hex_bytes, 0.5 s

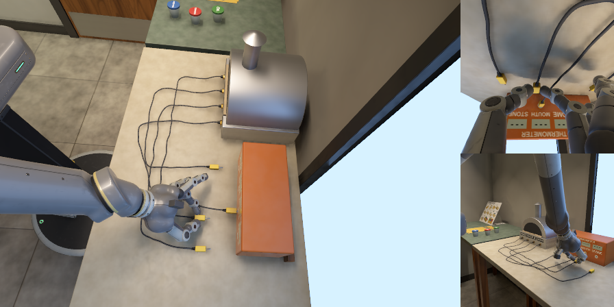R -39 689 148, 58 81 4, -2 -3 100, 11, tips 0 -19 176, 30 110 168, 0 15 177, -30 110 168. Camera 738, 8 89 45, 100 -9 0

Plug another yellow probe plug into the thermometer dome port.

7C26487C37AA80483DFFF800800800800800800800800800800800800
